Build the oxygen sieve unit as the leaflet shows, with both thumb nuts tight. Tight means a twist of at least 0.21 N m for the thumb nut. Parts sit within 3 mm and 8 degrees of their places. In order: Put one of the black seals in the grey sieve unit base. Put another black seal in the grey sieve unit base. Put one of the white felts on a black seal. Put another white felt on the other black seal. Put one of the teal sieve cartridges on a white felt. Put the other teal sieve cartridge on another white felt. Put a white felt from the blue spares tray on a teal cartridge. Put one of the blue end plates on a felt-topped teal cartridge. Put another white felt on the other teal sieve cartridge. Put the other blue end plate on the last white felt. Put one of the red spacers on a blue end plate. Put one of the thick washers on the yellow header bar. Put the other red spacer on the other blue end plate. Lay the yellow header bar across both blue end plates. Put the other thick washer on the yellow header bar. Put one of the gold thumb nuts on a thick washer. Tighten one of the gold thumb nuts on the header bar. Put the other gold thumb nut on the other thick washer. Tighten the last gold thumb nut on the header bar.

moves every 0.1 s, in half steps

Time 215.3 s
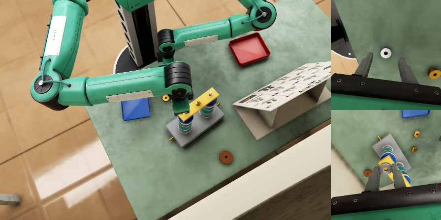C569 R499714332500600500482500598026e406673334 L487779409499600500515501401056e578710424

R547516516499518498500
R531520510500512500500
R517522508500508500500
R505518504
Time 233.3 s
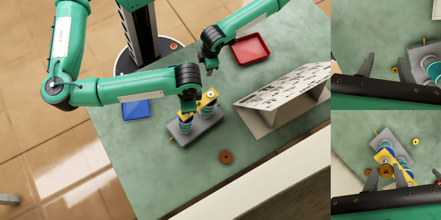C569 R504718334500600500490500600031e412675333 L530754392500600500515500401050e606687443

R499510503 L498498501
R499508503
R499506503
R501504504
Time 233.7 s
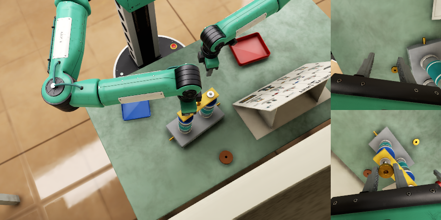C569 R505721334500600500490500600031e412677334 L530754392500600500515500401050e606687443

R501502504
R499502503
hold
hold
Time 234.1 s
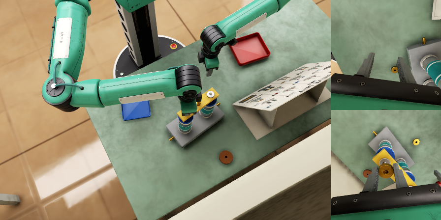C569 R505722334500600500490500600031e412677334 L530754392500600500515500401050e606687443

hold
R500500500
R500504500
R498506501e504496499
R497504499
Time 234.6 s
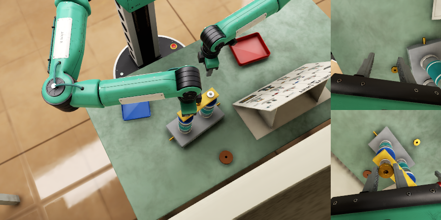C569 R505723334500600500490500600031e412677334 L530754392500600500515500401050e606687443

hold
hold
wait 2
R499500503
hold
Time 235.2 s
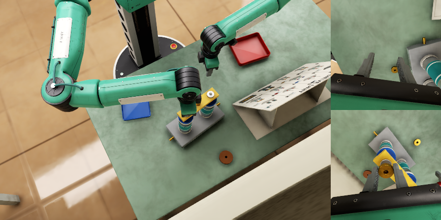C569 R505724333500600500490500600031e412677333 L530754392500600500515500401050e606687443

R499502503
R499502503
R499502503
hold
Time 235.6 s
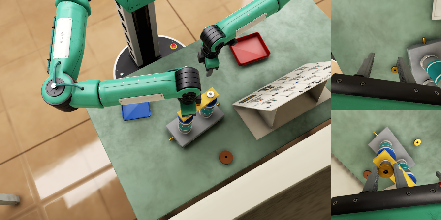C569 R505724333500600500490500600031e412677333 L530754392500600500515500401050e606687443

R499500503
R498502501
R498502501
R498502501
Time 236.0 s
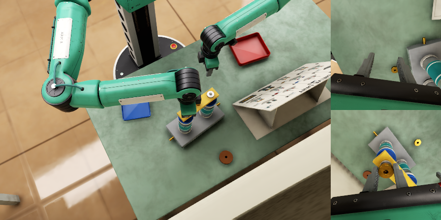C569 R505725333500600500490500600031e411677334 L530754392500600500515500401050e606687443

R499502503
hold
R499500503
R499500503
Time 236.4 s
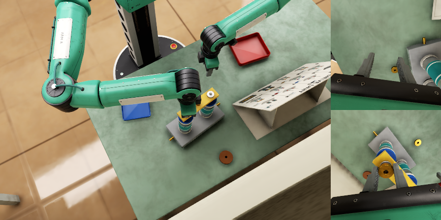C569 R505726333500600500490500600031e411678334 L530754392500600500515500401050e606687443

hold
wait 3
R499500503
R499502503
R499502503
